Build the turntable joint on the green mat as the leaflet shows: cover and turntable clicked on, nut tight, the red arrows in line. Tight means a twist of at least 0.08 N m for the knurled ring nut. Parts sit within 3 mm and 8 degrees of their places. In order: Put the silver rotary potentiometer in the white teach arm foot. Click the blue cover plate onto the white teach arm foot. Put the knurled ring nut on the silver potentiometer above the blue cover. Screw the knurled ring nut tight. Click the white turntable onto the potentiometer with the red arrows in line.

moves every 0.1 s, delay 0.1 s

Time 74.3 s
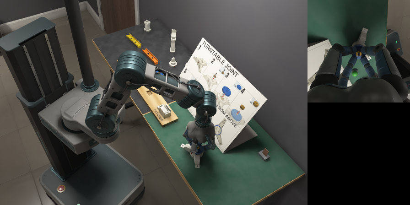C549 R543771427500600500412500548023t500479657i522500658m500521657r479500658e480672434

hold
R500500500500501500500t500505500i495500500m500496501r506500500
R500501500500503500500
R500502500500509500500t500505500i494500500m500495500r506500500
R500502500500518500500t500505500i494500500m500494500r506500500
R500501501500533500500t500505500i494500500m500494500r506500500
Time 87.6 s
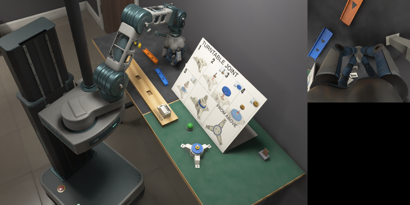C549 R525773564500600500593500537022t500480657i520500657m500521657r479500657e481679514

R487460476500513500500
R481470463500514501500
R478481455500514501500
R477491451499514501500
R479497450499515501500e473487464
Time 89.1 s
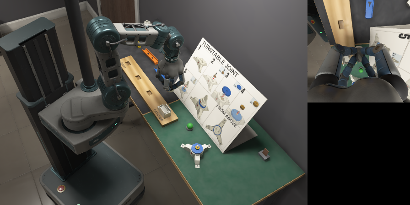C549 R517755495500600500593500463022t500480657i520500657m500521657r479500657e455664469

R518501447500514500500
R519500448500514500500
R521499449499515500500
R521500450499515500500
R520500449500514500500
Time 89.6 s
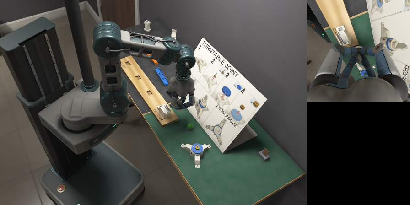C549 R526755470499600501582501443022t500480657i520500657m500521657r479500657e460664462

R520500447500514500500
R520501448499514499500
R520503450499514499500
R519506453499513499500
R517512458500512500500
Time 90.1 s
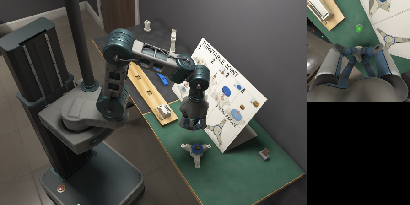C549 R538755441499600500562501422021t500480657i520500657m500521657r480500657e472666453

R512517470500510500500
R505518484
R501513495499502499500
hold
hold
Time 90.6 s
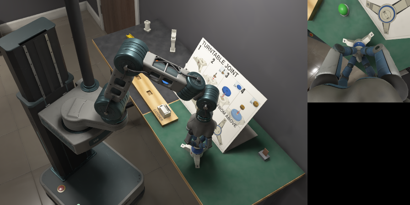C549 R543762427499600501551501414022t500480657i520500657m500521657r480500657e480669446

hold
hold
hold
R500501500500499500500
R500503501
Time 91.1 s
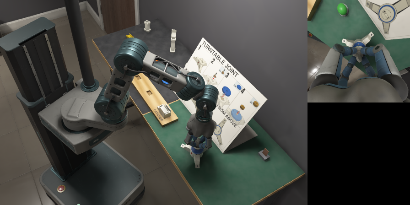C549 R543763427500600500551500414021t500480657i520500657m500521657r480500657e480669446

R500504500500499500500
R501504500
R501504499
R501505500
R500505499
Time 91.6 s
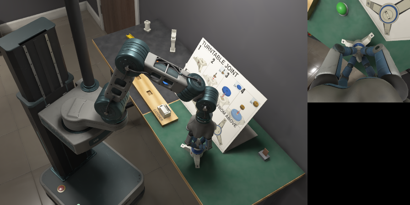C549 R543765428499600500552500415021t500480657i520500657m500521657r480500657e481669446

R500504499
R500504499
R500504500
R500504500
R500504500
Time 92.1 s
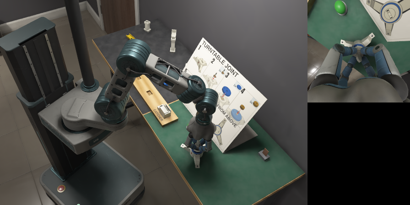C549 R543768427500600500552500415021t500480657i520500657m500521657r480500657e482669445

R499505500
R499505500
hold
hold
R500503500500496500500
R500503500500493500500
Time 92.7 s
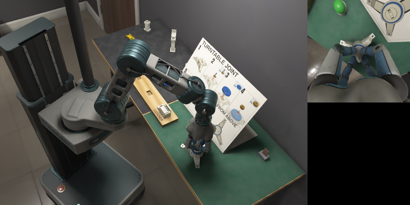C549 R543769427500600500552500415022t500480657i520500657m500521657r479500657e483670445

R500502500500492500500
R500502500500492500500
hold
hold
R500502501500499501500
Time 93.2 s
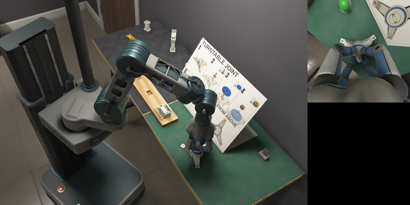C549 R543769427500600500561500421022t500480657i520500657m500521657r479500657e482670445

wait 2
Rt500504499i495500498m500495498r505500498
Rt500499500i501500500m500499500r501500500
R500501501t500498500i502500500m500502500r498500500
R500499500t500496500i504500500m500504500r496500500
R501495500t500489500i510500500m500511500r489500500
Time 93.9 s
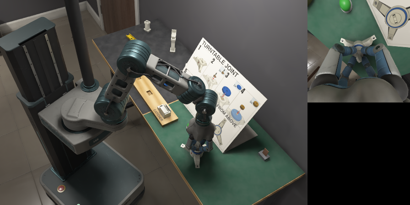C549 R543769427500600500562500421023t500479657i521500657m500522657r479500657e483670445

R501489500t500482500i517500500m500518500r482500500
R500482500t500486500m500514500r486500500
R499476501i509500500
R497468501
R494461501
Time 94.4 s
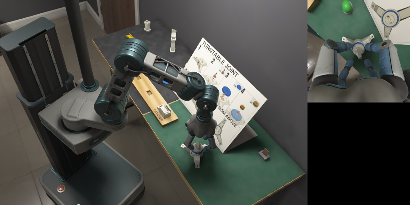C549 R544763427500600500562500422058t500461657i537500657m500538657r462500657e480668446

R488457503
R481457504
R476464507
R474473508
R478482508
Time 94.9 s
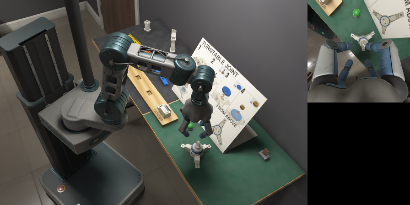C549 R536741429500600500562499422060t500460657i539500657m500540657r461500657e467665449

R484489505
R492496503
hold
R500500500
hold
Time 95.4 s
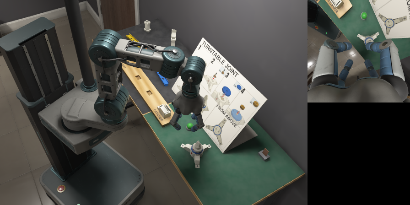C549 R529736432500600500562500422060t500460657i539500657m500540657r461500657e460664451

hold
hold
hold
hold
hold
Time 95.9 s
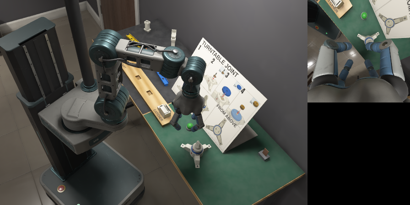C549 R529736432499600500562500422060t500460657i539500657m500540657r461500657e460664451

hold
hold
hold
hold
hold
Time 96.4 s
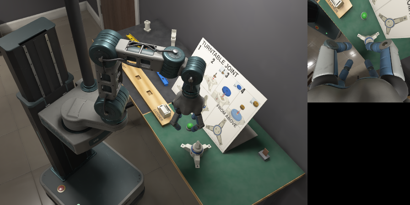C549 R529736432499600500562500422060t500460657i539500657m500540657r461500657e460664451

done
